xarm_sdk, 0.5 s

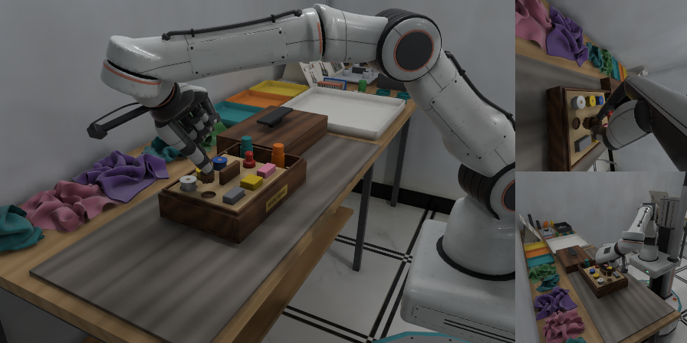R 600 197 149, -38 -33 -86, 62 -78 3, 4, tips 22 48 176, 22 84 178, 10 63 91, -14 60 82, -31 58 74. Camera 150 904 536, 38 -81 -44, -90 -43 1
arm.set_servo_cartesian([599.6, 197.1, 149.1, 178.3, 30.3, 37.7])
arm.set_gripper_position(28)
arm.move_thumb(22.1, 47.7, 176.0)
arm.move_index(22.2, 83.6, 178.3)
arm.move_middle(9.5, 63.3, 91.4)
arm.move_ring(-14.3, 59.8, 81.7)
arm.move_little(-30.6, 58.3, 74.1)

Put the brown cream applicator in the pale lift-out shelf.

arm.set_servo_cartesian([599.5, 199.3, 124.2, 178.7, 30.2, 37.7])
arm.set_gripper_position(0)
arm.move_thumb(23.3, 54.0, 174.3)
arm.move_index(23.3, 77.4, 176.0)
arm.move_middle(9.5, 63.5, 91.2)
arm.move_ring(-14.6, 59.5, 82.1)
arm.move_little(-29.5, 57.5, 74.8)
